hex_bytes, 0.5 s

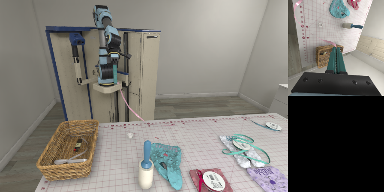R -138 263 732, 12 76 -64, 19 -65 -74, 2. Camera 1482, 1 42 91, 100 -3 0

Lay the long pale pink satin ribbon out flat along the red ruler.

4F25DDA3486F7FF870F5A
